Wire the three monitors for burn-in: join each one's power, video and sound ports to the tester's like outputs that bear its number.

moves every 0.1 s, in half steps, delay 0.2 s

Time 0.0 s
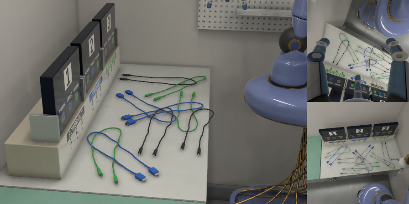C526 R579620734499600500484499401142t500418647i571541647m429541647e649562692

hold
R489508497502498501500t500506500i495497500m505497500
R472522488505494505500t500512500i490494500m510494500
R450540480510488508500t500511500i490494500m510495500
R432552474515486511500t500509499i491495499m509495499
R422560470519484512500t500506500i491495500m509495500
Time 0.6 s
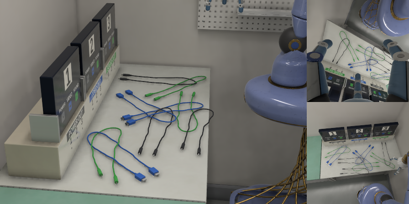C526 R575623733497600502487502401129t500427647i563536647m437536647e648562692

R418564467519482512500t500505500i490495500m509494500
R418564469519482512500t500506500i490494500m510494500
R419564471519482512500t500507500i490494500m510494500
R418564469521482511500t500508500i490494500m510495500
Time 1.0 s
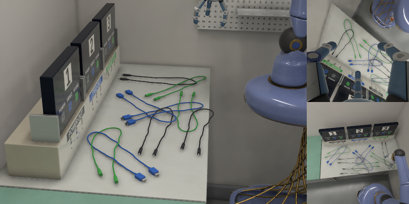C526 R558636727490598515499515401107t500436647i552530647m448530647e642561693

R418566467521482511500t500508500i490494500m510494500
R416566467521482511500t500508500i490494500m510494500
R416564467521482511500t500508500i490494500m510494500
R416562469523482509500t500508500i489494500m511494500
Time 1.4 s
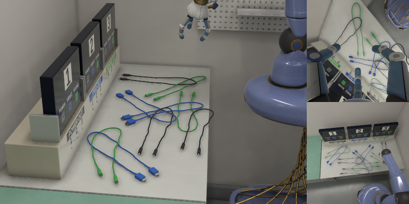C526 R538651720480594529512532406079t500447647i538522647m461522647e625562692

R416562469523482509500t500511500i489494500m511494500
R416564469523484509500t500512500i489494500m511494500
R418566469523484509500t500512500i495497500m505497500
R416568467524484506500t500512500i496498500m504497500
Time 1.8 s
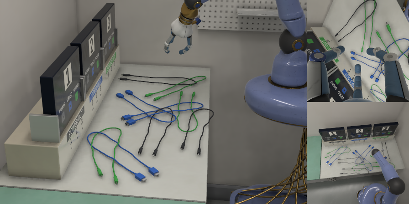C526 R522663715472588539520545413055t500457647i527516647m472516647e612566690

R418566469524484506500t500509500m501499500
R420564470524484506500t500509497i486492494m514492494
R420564470526484506500t500502500i499499500m501500500
R420566468526486506500t500504499i496498498m504498498
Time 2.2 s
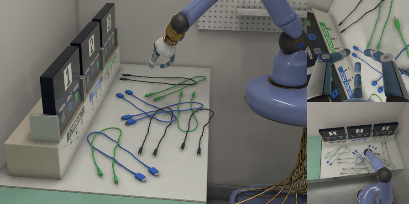C526 R504677708465579550528560425037t500471647i522513647m478513647e593576682

R420566470526486506500t500513496i489493494m512493494
R424566478526486506500t500501500i504502501m496502501
R429566487526488504500t500497502m493504503
R443560496519490503500
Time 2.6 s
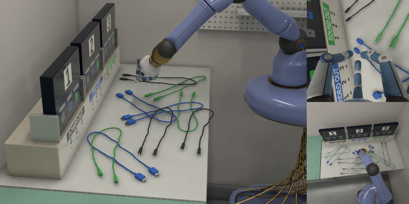C526 R488691703458568560533573440015t500481644i512507642m488507642e577592671

R462548505513492503500
R481530507
R493512504503498503500
hold
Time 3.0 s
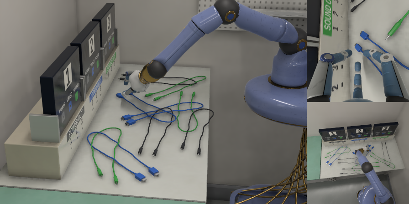C526 R477703702453560565536580451033t500475647i521512646m479512646e567611665

hold
hold
hold
R487506516
R475514531
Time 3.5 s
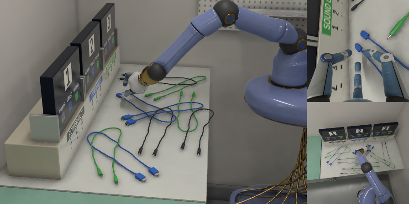C526 R477704703452559565535581452033t500475647i521512646m479512646e567612664

R469520541500498500500
R469520541
R476526529
R485532516
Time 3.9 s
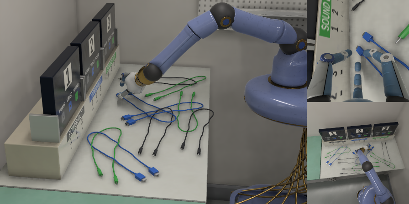C526 R472706708453559565535581452033t500475647i521512646m479512647e564616667

R491526506
R497516505
R500510502
Ri501503501
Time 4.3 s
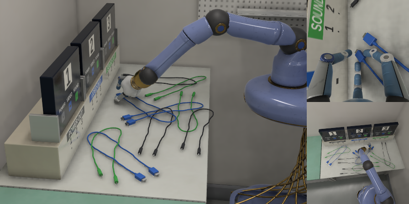C526 R469712712452559565535581452033t500475647i521511646m479511646e561622670

Rm499505501
Ri501505502
Rt500503500i499504502m502503501
Rt500505500i497501501m504501501
R499506502t500505500i496501501
Rt500505500i495501501m505501501
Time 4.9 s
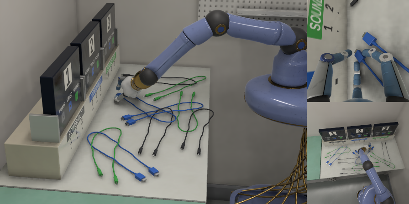C526 R469712712452559565535581452030t500476647i520509646m479509646e561623670

Rt500505500i496501501m505501501
Rt500501500i498502500m502502500
Rt500503498i494500497m506500497
Rt500507496i489497494m511497494
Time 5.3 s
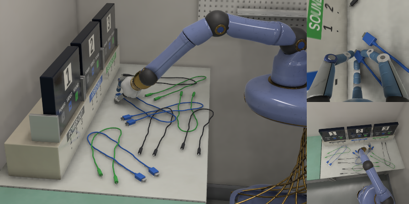C526 R468713712452559565535581452020t500483647i517506647m483507647e561623670

Rt500511494i484494491m516494491
Ri484495492
Rt500504498m515496493
hold
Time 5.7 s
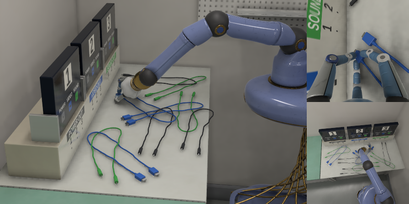C526 R468713712452559565535581452013t500489643i516505645m484505645e560623670

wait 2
R500498500
R502492500
R502484500
R500476498
